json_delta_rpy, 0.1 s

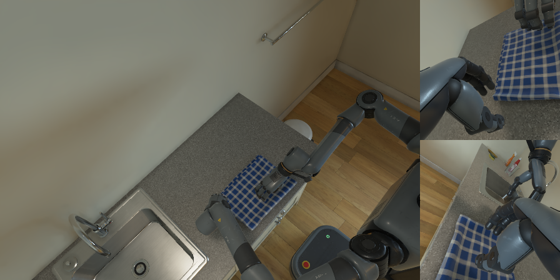R 467 168 1045, 5 17 -98, 22 96 18, 46, tips 17 16 124, 26 78 125, 6 78 124, -15 78 121. L 566 363 1058, 0 0 -100, -56 83 0, 47, tips 17 -15 123, 26 -78 124, 6 -78 125, -15 -78 121. Camera 250 567 2276, 42 -30 -86, -71 -70 -11

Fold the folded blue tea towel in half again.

{"right": {"position": {"x": 3.3, "y": -23.2, "z": 4.0}, "rotation": {"roll": 1.6, "pitch": -0.6, "yaw": -1.8}}, "left": {"position": {"x": -6.9, "y": 3.7, "z": 6.8}, "rotation": {"roll": -0.5, "pitch": -0.1, "yaw": 2.8}, "grip": 0.48}}
